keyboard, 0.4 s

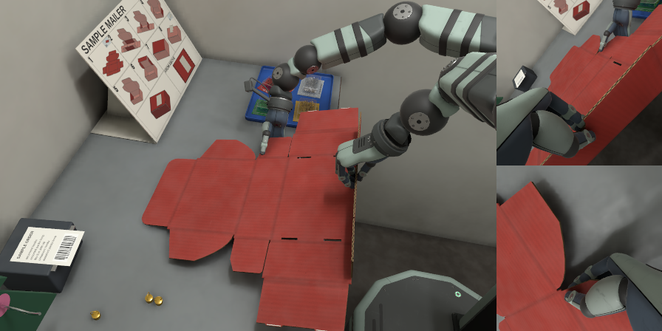R 47 691 684, -26 9 -96, 2 100 9, 0, tips 13 35 103, 16 46 104, 2 43 105, -11 41 102. L 212 572 506, 16 99 1, 96 -15 -22, 0, tips 12 -29 103, 17 -39 104, 4 -40 104, -10 -39 102. Base. Camera 1504, 1 73 68, 100 -2 0

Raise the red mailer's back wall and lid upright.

R> a4 f3 w1 i1 j1 ring 0 -2 -1 L> d5 f24 s1 j4
